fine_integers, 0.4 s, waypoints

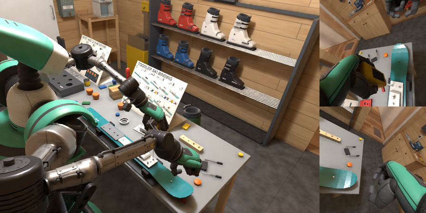R 300 -478 227, 2 -1 -100, 92 -38 2, 6, tips 17 32 107, 18 63 108, 6 44 74, -10 40 66, -21 39 59. L 377 -257 221, 1 -2 -100, -60 80 -2, 35, tips 7 -22 124, 23 -70 125, 6 -73 126, -12 -63 121, -28 -68 109. Base. Camera -129 -750 817, 61 57 -55, 70 -71 5
30021,-47812,22661,25991,17417,158,641,1734,3169,10677,1781,6252,10756,631,4366,7432,-972,4035,6566,-2102,3911,5946,37658,-25655,22123,-9845,29810,-328,3521,741,-2160,12356,2332,-7027,12529,644,-7336,12567,-1206,-6270,12071,-2776,-6761,10947,0,0,0

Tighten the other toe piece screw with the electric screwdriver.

30034,-47804,22638,25991,17420,154,575,1741,3232,10691,1762,6274,10742,626,4385,7452,-976,4034,6572,-2165,3886,5958,37667,-25652,22222,-10290,29641,-316,2054,1749,-5746,11170,2034,-5091,11932,443,-5720,12065,-1217,-6255,12072,-2767,-6747,10945,-2,0,-2
